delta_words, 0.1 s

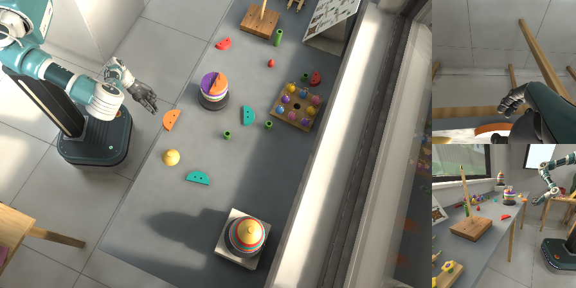R -225 1245 657, 65 10 -75, 25 91 34, 33, tips 15 23 124, 24 70 126, 6 71 125, -10 40 66, -22 39 59. Base. Camera 2061, 3 93 38, 100 -4 0

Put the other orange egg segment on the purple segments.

R right 2 down 2 near 2 tipnear 6 ccw 7 tipleft 2t500500500i500500500m500500500r500500500l501500499
